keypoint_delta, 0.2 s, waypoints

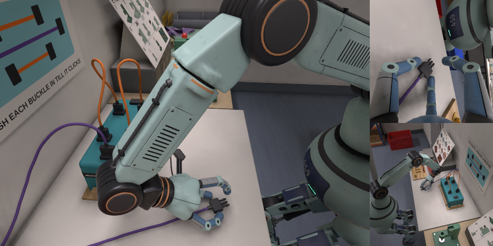R 74 473 316, 76 59 27, 57 -40 -72, 50, tips 0 -32 146, 29 17 146, -29 16 147. Base. Camera 499, 0 61 80, 100 0 0

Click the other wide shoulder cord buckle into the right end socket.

R501502499496503503501499497t500499500i500500500m500500500 B500500500
